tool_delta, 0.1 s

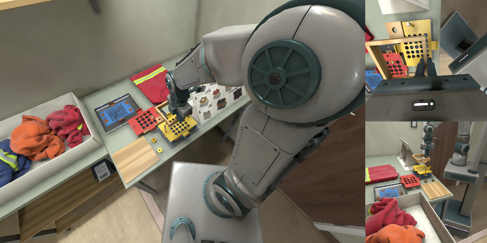R -13 521 353, 0 100 0, 62 0 -79, 7. Base. Head 6 57. Camera 702, 0 84 54, 100 0 0

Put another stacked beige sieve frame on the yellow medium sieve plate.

R510515511500500500493 B500500500 E500500
